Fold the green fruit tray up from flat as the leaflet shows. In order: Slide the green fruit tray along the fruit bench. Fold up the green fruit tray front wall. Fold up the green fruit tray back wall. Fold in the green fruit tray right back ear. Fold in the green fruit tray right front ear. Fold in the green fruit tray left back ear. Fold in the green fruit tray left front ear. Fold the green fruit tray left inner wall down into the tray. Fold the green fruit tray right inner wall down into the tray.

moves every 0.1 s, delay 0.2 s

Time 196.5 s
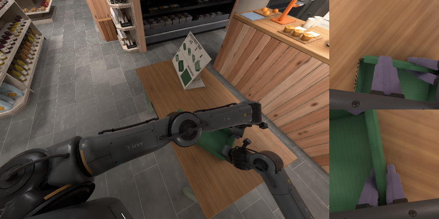C557 R594673287524591535583500444013e601606192 L605655301531593479444500417000e513577282

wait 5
R500500501
hold
hold
hold
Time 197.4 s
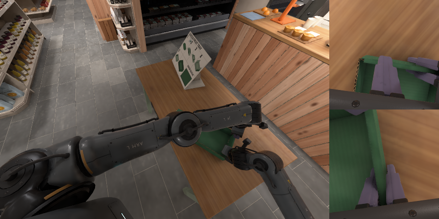C557 R594673287524591535583500444013e600606192 L605655301531593479444500417000e513577282

R500499500500500500508 L502506501
L502511502
R500500500 L500511501e499506500
L500509502e498502505
L499511502e498503505
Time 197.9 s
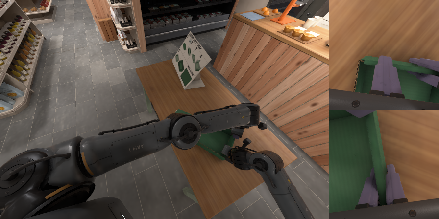C557 R594673287524591535583500444013e600606192 L605658301531593479444500417000e513580282

L498514502e498505504
L497516502e498507502
L497518502e498508501
R499500500500500500508 L500499499500500500514e500500499
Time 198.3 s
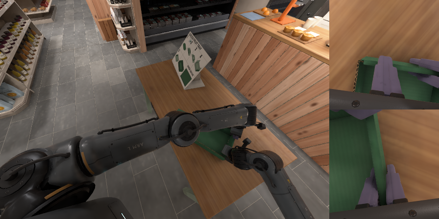C557 R594674287524591535583500444013e600606192 L605659302531593478443500418000e512579284

L500498499500500500505
hold
hold
hold
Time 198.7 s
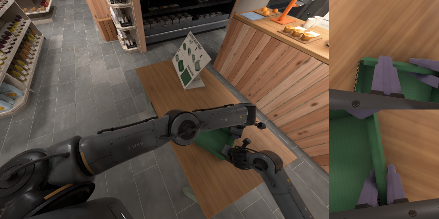C557 R594673287524591535583500444014e600606192 L605659301531592478443499418000e512578284

R500500499500500500516 L500491501500500500540e497490506
L498483502500500500540
L488479509500500500540
L477481514500499500540
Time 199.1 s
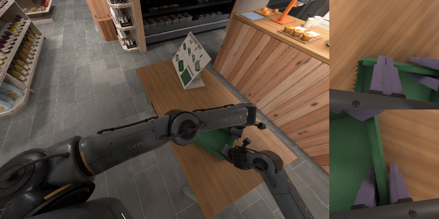C557 R594674287524591535583500444030e600606192 L605655302531592478443499418002e512575287

L468484519501495500540
R499499501 L462490521500491501529
R500491500500497501500 L461494521500487500500
R501482500500493501500 L463497520500484500500
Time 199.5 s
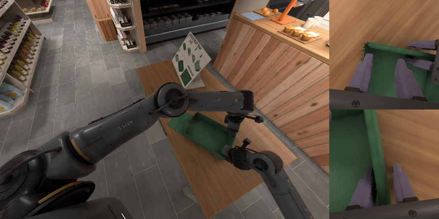C557 R594674287524591535583500444030e600606192 L594649308532593481448500415053e497564307

R501471500500489502500 L464498519500482500500
R499464501500486503500e511477496 L464499519500482500500
R493462508501485503500e511469503 L463499520500483501500
R486466514500485503500e508468510 L463499520500483501500
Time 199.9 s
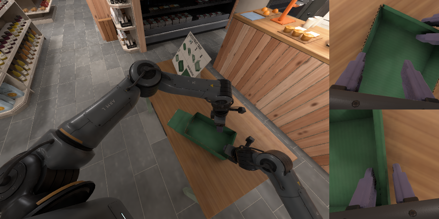C557 R594664287517591538589502455030e604599190 L578647317536593490471501404060e478562323

R478477522500484503500e500479520 L463499520500482500500
R473491528500484503500 L463499521500482500500
R471506529500484503500 L463499521500482501500
R474517526501484503500 L463499520501482501500
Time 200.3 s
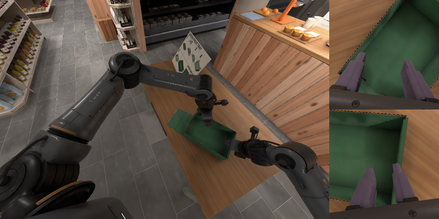C557 R587651295504591541597506477030e604590198 L562647326538593500498501400060e462562330

R481528519501486503500 L464499519501483500500
R487536512501488502500 L463500520500483500500e468498506
R493536506501493501500 L463501520500482501500e471496504
R498531502 L463502520501482501500
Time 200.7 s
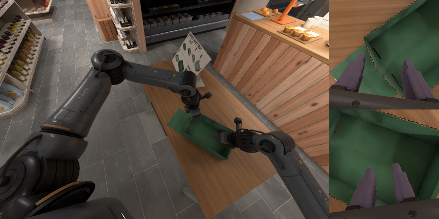C557 R577660305491591541599511500030e599595205 L545646335536593511525502403060e448562333

R501522500 L464504519501482500500
R501515500500500500500 L463507518500482500500
R500509500 L463511517500483501500
R500506500 L465515517500483501500
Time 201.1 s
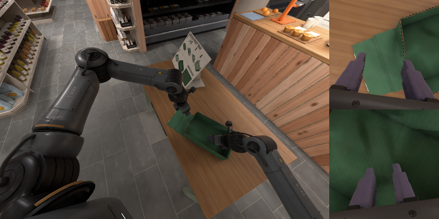C557 R576673306488591541599511504030e597600206 L527648345531593522554502416060e435562335

R500506499 L466519516501482500500
R500506499 L467522514501482500500
L471526512501483500500e490509500
L477530509500485500500
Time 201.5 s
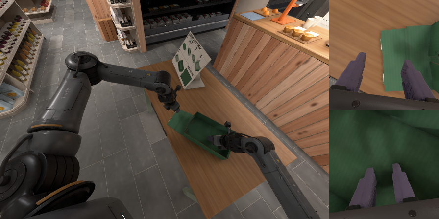C557 R576674306489590541599511504030e597600206 L513655351524593529572503430060e426567334

R500506499 L486528506500491500500
L492523503
L498513501
hold
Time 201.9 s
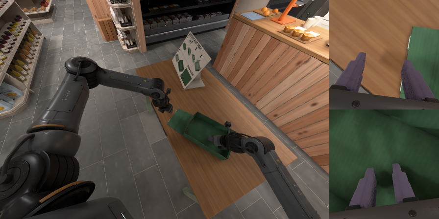C557 R576673306489590541599511504030e597600206 L505666355519593533583503444060e425571334

hold
hold
hold
L501507500
L503515499
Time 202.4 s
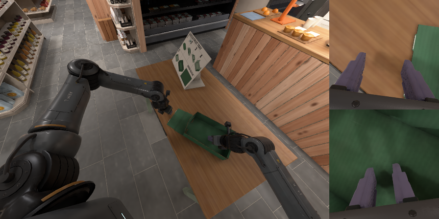C557 R576673306489590541599511504030e597600206 L505669355519592533583503444060e425572334

L506514496
L509508494
L508504495
L507502495
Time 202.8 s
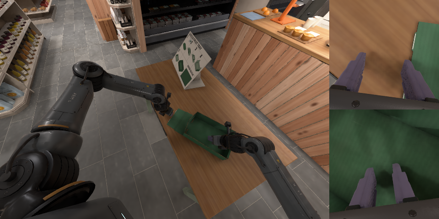C557 R576673306489590541599511504030e597600206 L508674353518593533583504444060e429574334

L508501495499501499500
L509501494498501498500
L507499495497500496500
L504496496496500494500
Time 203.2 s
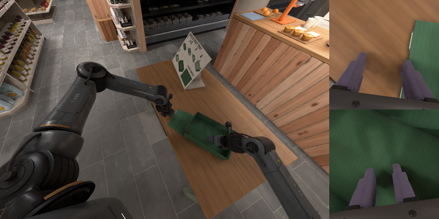C557 R577673306490591541599510504031e597600205 L509674352519593532583502444059e430575334

L503495496494501491500
L503495495492501488500
L504495495490500486500
L505494494490500484500e472502494
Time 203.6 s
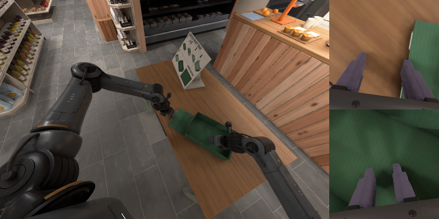C557 R577673306490591541599510504030e598600205 L510673352529592526582489444060e422575333

L507493494490501484500e475501494
L509494493490501485500
L510495492491501487500
L512495491493501489500
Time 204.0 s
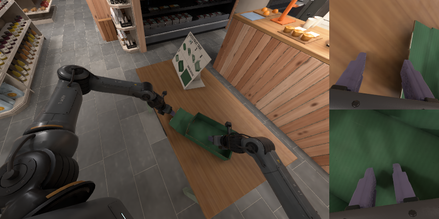C557 R577674306490591541599510504031e597600205 L512671351548587513577464448059e412577331

L515496488494500490500
L518497486494500491500
L518499485494501492500
L517498487494500492500
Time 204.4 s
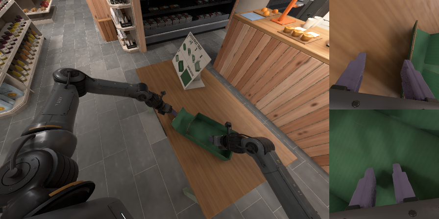C557 R577674306490591541599510504030e597600205 L517669347560579505571449452060e409579330

L517496487493500490500
L519494485492501487500
L521493483491501486500
L522491483491500487500
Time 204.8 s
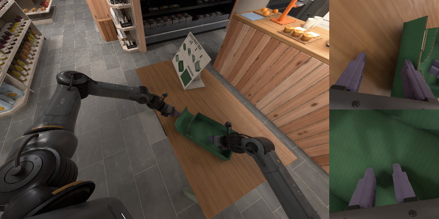C557 R577674306490591541599510504030e597600205 L524667342572569497562434458060e409582330

L523489482493500489500
L524489481494501491500e510505502
L524489481
L524489481
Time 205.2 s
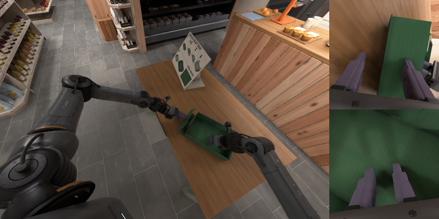C557 R577674306489591541599510504030e597600205 L534662335583556490550420466060e412586330

L521491483501500502500
L517494487503500504500
L512499491504500505500
L507505493505499506500
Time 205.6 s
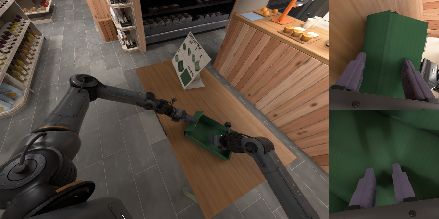C557 R577674306489590541599510504030e597600205 L545658328581558491552422465060e418586331

L502510494506499508500
L498513495507500510500
L496514496508500512500
L493515496509499513500
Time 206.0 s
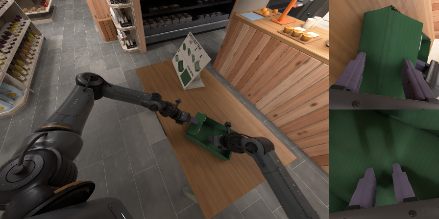C557 R577674306489591541599510504030e597600205 L546662326574568497561432458061e424585333

L492515496510500514500e523491503
L492515496511500516500
L493513498512499516500
L492513497511500515500
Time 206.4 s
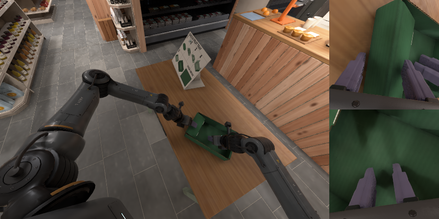C557 R577674306489591541599510504030e597600205 L544666325560579508572450451061e434581334

L493511497509500513500
L494507498508500511500
L494506499507500510500
L495506499507500510500
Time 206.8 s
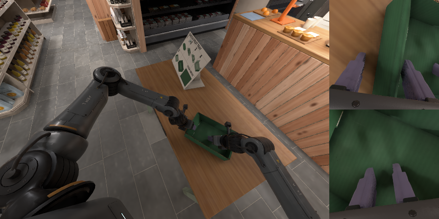C557 R577674306489590541599510504030e597600205 L543670324544587521579473445061e445579333

L496507499508499511500
L497507500509499513500
L497507500508500512500
L498506500506500509500
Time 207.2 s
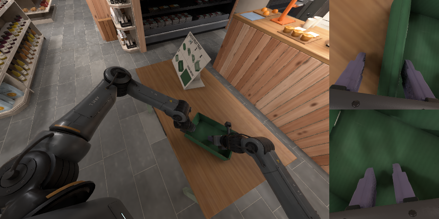C557 R577674306489590541599510504030e597600206 L542672324529590532582493444061e458578331

hold
hold
hold
hold
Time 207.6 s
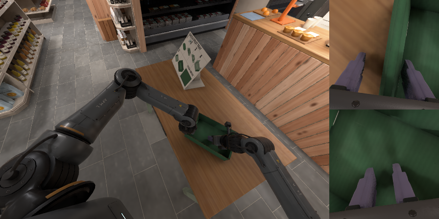C557 R577674306489590541599510504030e597600205 L542673324525590535583499444061e464578329

R497497499499496501470 L498501500500500501460
R498487500500492500500 L498501500500500501460
R501474503500488499500 L499501500500500500460
R503465504500484498500
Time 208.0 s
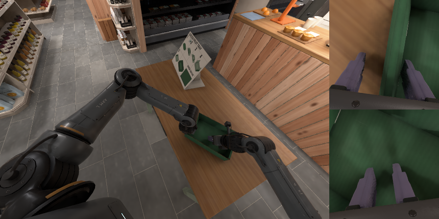C557 R576671306487591540599510510030e598598206 L542673324524591535583500444061e465578329

R499462509500482498500 L501499500500500500460
R494465513500482498500 L500499500501500500466
R487473521500482498500 L499501501501500501500
R482482527500482498500
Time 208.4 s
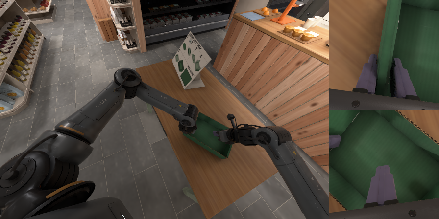C557 R576656310480591537594507535000e598588212 L542673324525590535583499444014e464578329

R479489531500482498500 L500500500
R478495532500483497500
R476499532501483497500
R477501531501483498500
